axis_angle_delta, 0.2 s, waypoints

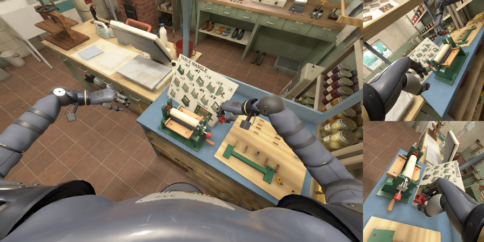R 463 -177 222, 4 2 -100, 66 75 4, 18, tips 15 30 124, 21 63 125, 4 63 126, -12 63 122, -28 71 111. L 481 301 251, 18 -39 -90, -37 82 -43, 20, tips 15 -30 125, 24 -64 126, 7 -64 126, -10 -40 66, -22 -39 59. Base. Camera 118 4 747, 52 3 -85, 6 -100 0

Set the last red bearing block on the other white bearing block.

right position: -0.5 4.4 2.3; rotation: 0.08 -0.03 1.00 7.4; gripper: 0.4; thumb: 0.1 1.1 -0.3; index: 0.0 -0.7 -0.2; middle: 0.0 -0.5 -0.2; ring: 0.0 0.0 0.0; little: 0.0 -0.1 0.0
left position: 0.0 0.0 0.0; gripper: 2.0; thumb: 0.0 0.1 0.0; index: 0.0 0.0 0.0; middle: 0.0 0.0 0.0; ring: 0.0 0.0 -0.1; little: 0.0 0.0 0.0
base: 0.0 0.0 0.0
